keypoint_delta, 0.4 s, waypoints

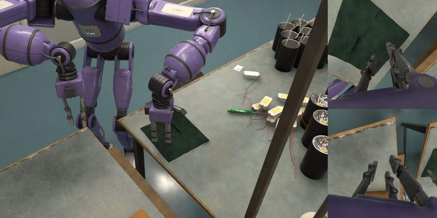R -315 807 818, 6 97 -25, 97 0 24, 30. L -4 909 839, 1 100 2, -14 2 -99, 35. Camera 965, 0 68 73, 100 0 0

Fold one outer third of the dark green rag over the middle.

R500499501506500499497499497 L488502483474501516534499488
